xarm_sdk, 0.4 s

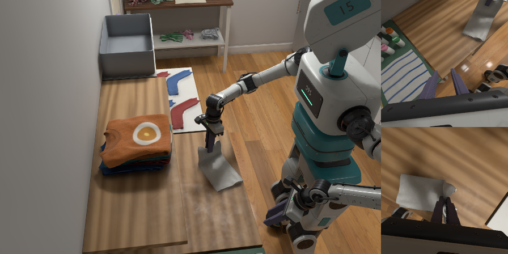R 488 -143 840, 8 8 -99, 34 -94 -5, 9. L 350 309 912, 41 -29 -87, -58 -82 0, 40. Base. Camera 751 1005 2006, -11 -74 -66, -99 15 0
right.set_servo_cartesian([488.2, -142.9, 839.9, -176.9, -5.7, 19.3])
right.set_gripper_position(61)
left.set_servo_cartesian([350.2, 309.3, 912.0, 179.9, -30.1, -35.1])
left.set_gripper_position(265)
base.move(0.0, 0.0, 0.0)

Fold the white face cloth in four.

right.set_servo_cartesian([479.4, -118.1, 853.4, -180.7, -6.0, 18.7])
right.set_gripper_position(38)
